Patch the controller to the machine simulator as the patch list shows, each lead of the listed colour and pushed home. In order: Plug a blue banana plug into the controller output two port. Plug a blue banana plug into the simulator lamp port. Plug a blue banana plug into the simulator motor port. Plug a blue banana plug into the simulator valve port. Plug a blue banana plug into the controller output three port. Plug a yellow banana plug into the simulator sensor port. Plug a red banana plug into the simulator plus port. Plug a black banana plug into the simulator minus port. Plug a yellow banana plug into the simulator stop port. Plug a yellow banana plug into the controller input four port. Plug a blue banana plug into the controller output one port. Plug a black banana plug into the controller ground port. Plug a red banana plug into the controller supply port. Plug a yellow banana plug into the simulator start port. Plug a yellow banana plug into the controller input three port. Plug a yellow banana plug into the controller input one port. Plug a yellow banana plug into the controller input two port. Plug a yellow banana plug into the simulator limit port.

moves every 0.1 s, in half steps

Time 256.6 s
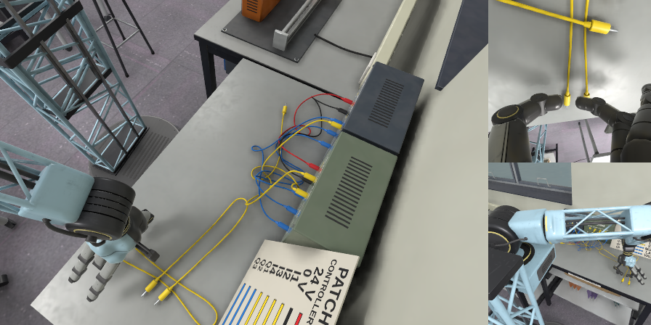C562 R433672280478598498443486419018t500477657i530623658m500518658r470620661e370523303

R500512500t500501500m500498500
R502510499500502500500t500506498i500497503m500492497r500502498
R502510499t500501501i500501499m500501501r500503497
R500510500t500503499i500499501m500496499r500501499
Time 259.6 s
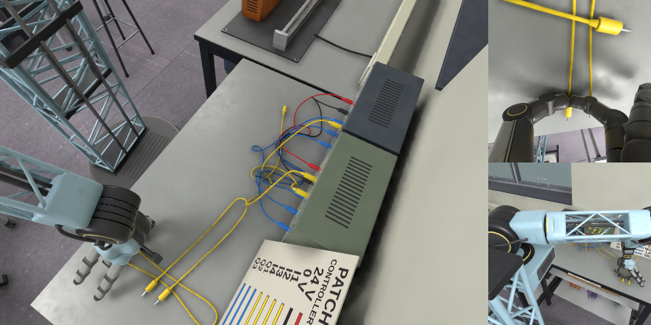C562 R434679280478598499443486419000t500488659i530622660m500508662r470625657e371528303

R498496501t500510493i500499500m500484489r500496504
R498490501t500515490i500496504m500477484r500493506
R500480500i500492506m500477484r500491507
R500470500t500511493i500492506m500483489r500489508
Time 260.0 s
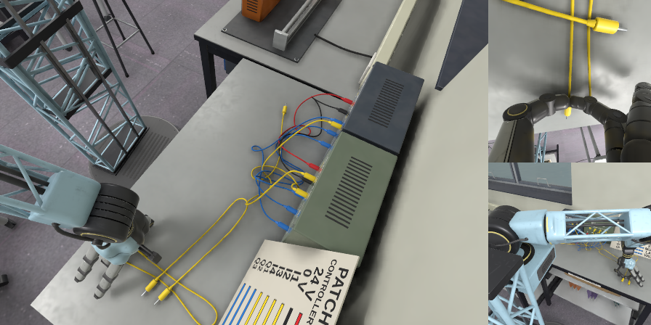C562 R433677280478598499443486419000t500489659i530616664m500507661r470617664e371526303

R501472502t500508495i500492506m500487492r500492506
R501486502i500492505e497496500
hold
Ri500497502r500501499
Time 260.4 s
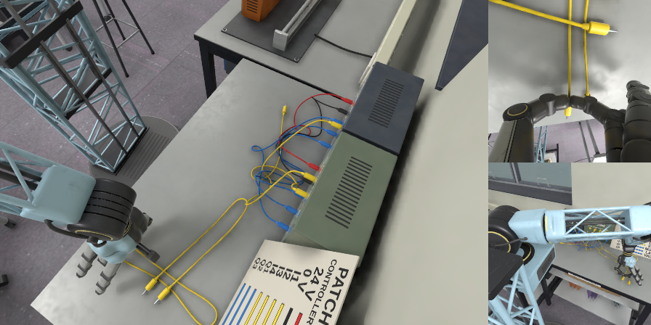C562 R433673280478597499443486419000t500489659i530606671m500508662r470608670e370523303

Ri500495503
hold
Ri500497501r500497501
R500500503i500498501r500496502
